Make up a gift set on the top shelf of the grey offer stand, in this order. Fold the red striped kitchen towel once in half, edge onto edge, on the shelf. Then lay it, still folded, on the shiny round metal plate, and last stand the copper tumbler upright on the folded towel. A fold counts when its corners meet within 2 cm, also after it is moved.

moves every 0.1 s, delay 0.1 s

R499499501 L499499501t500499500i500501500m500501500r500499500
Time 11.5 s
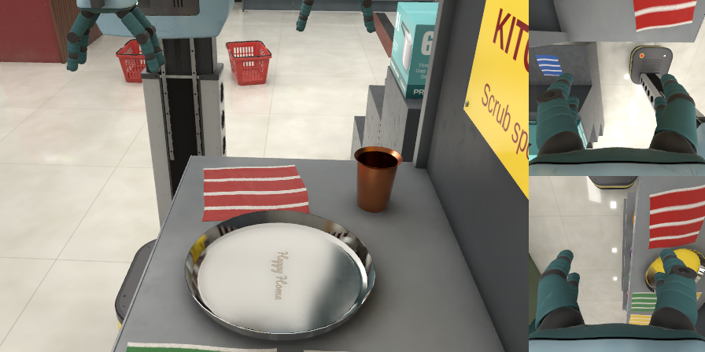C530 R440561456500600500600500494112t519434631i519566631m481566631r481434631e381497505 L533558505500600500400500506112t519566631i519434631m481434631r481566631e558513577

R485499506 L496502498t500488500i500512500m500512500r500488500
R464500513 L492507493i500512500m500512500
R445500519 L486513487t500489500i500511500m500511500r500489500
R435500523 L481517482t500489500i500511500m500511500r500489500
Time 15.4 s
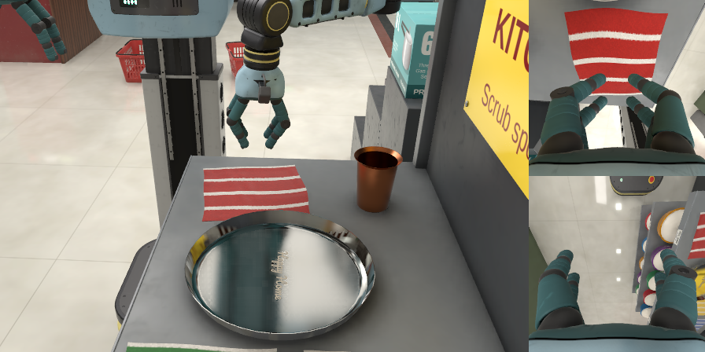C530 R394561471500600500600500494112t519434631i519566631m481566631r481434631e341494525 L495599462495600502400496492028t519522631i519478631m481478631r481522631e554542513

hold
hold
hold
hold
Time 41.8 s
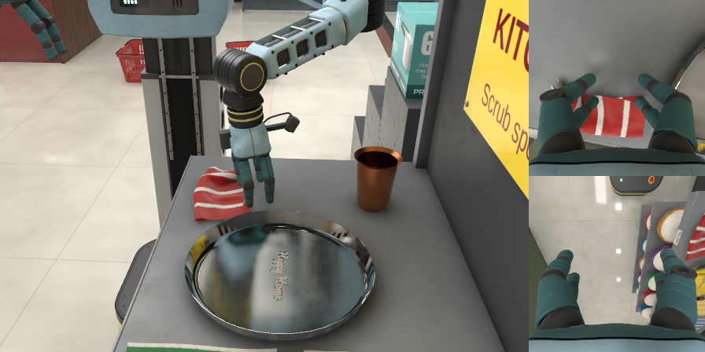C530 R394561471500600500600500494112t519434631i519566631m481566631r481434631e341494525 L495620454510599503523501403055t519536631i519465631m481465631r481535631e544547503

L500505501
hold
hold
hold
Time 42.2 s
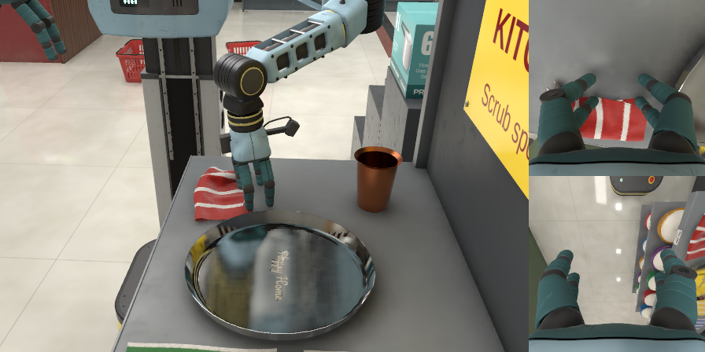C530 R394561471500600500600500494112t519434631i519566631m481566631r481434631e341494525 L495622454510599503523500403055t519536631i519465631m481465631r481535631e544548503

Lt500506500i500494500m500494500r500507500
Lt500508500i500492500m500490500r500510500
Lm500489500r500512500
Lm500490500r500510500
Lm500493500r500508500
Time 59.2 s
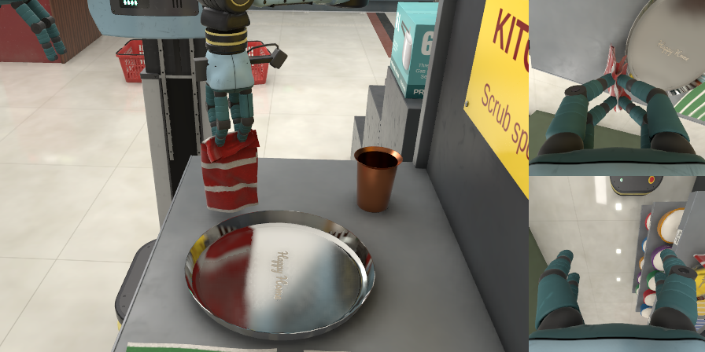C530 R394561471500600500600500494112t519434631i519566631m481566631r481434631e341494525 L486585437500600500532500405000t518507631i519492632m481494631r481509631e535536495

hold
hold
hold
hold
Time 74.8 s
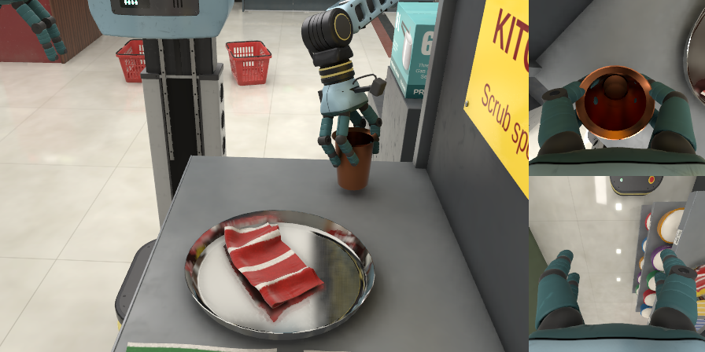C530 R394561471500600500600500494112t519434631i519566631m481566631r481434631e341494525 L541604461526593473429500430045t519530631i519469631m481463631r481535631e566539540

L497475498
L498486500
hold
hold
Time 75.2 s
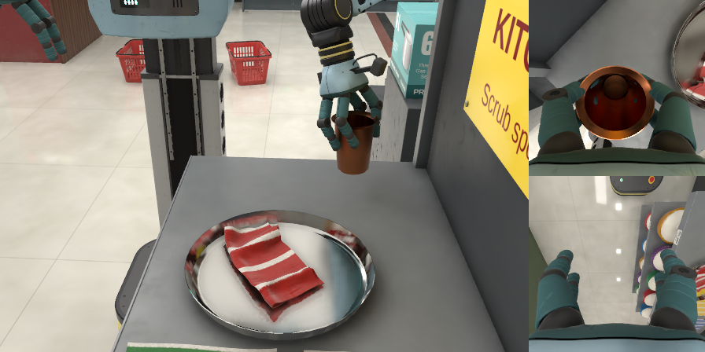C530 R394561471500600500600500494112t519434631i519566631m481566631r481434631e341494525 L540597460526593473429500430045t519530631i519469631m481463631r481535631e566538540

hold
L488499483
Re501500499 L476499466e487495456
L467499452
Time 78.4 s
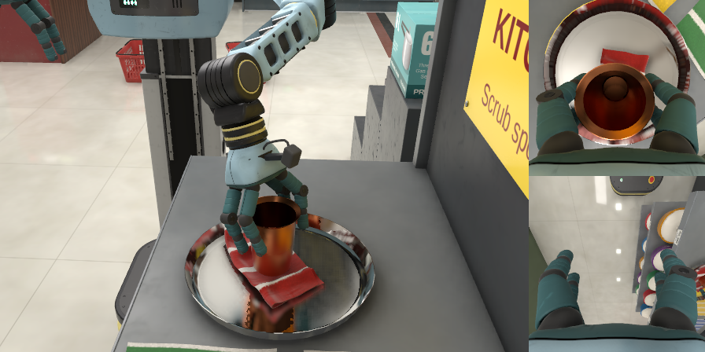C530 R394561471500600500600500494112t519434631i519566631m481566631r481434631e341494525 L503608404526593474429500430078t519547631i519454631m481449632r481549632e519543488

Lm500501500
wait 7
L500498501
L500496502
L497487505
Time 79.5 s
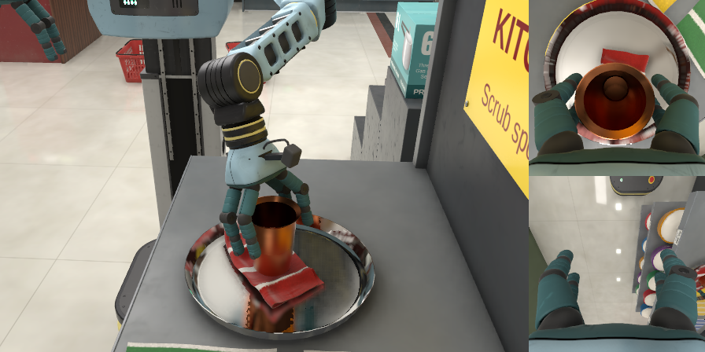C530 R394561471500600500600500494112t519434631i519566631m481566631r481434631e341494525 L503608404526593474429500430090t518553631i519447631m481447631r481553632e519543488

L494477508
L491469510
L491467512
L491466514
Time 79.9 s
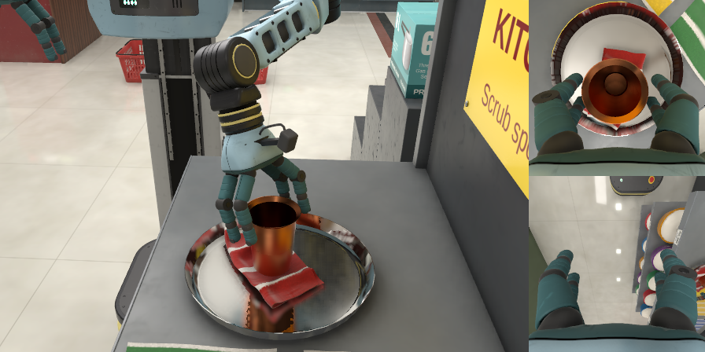C530 R394561471500600500600500494112t519434631i519566631m481566631r481434631e341494525 L501602406526593473429500430090t518553631i519447631m481447631r481553632e521541489

L492466517
L493464524
L495463532e521479511
L497463539e525481514
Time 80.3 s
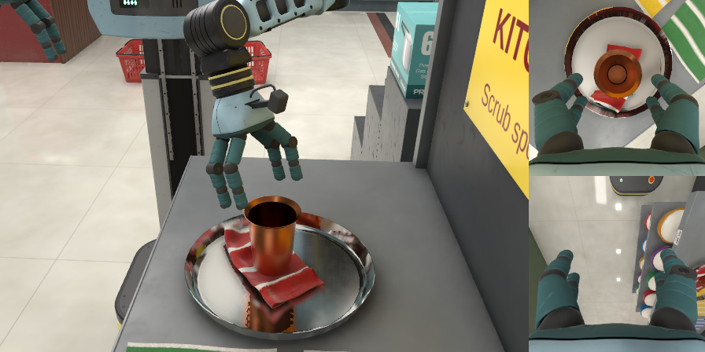C530 R394561471500600500600500494112t519434631i519566631m481566631r481434631e341494525 L498590411526593473429500430090t518553631i519447631m481447631r481553632e526535490

L499466540e524483515
L500476530
hold
hold
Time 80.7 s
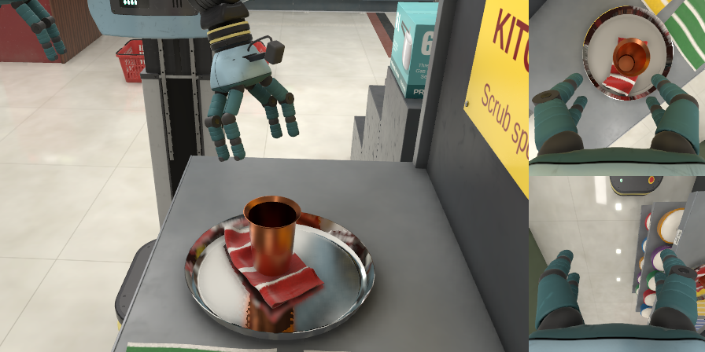C530 R394561471500600500600500494112t519434631i519566631m481566631r481434631e341494525 L497579423526592472429499430091t518553631i519447631m481447631r481553632e534529495

hold
hold
hold
hold
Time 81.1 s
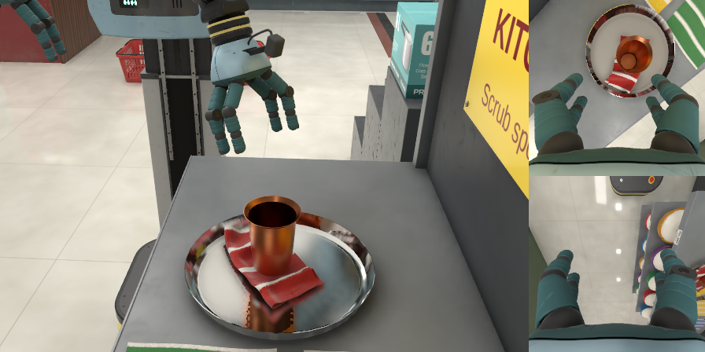C530 R394561471500600500600500494112t519434631i519566631m481566631r481434631e341494525 L497578424526593473429500430091t518553631i519447631m481447631r481553632e535529496

hold
hold
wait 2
L500499502
hold
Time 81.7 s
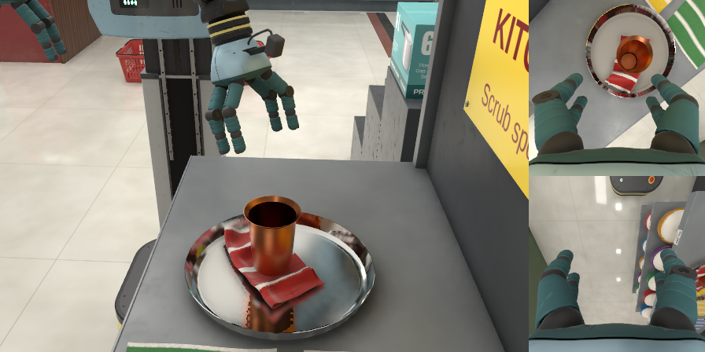C530 R394561471500600500600500494112t519434631i519566631m481566631r481434631e341494525 L497578424526593474429500430091t518553631i519447631m481447631r481553632e534529496

hold
hold
hold
hold
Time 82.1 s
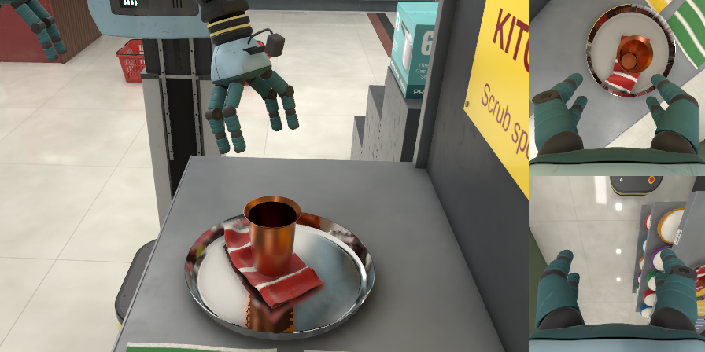C530 R394561471500600500600500494112t519434631i519566631m481566631r481434631e341494525 L497578424526593473429500430091t518553631i519447631m481447631r481553632e535529496

hold
hold
hold
hold
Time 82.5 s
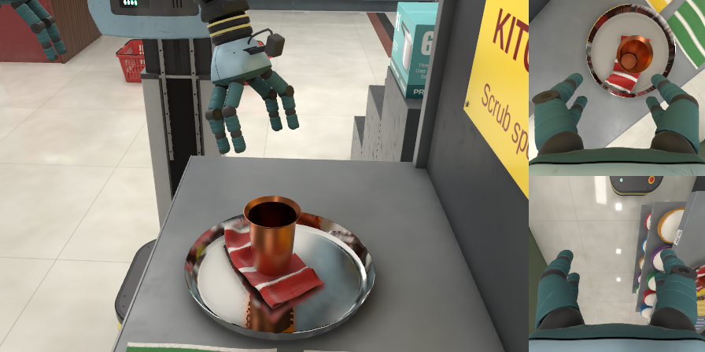C530 R394561471500600500600500494112t519434631i519566631m481566631r481434631e341494525 L497578424526593474429500430091t518553631i519447631m481447631r481553632e535529496

done
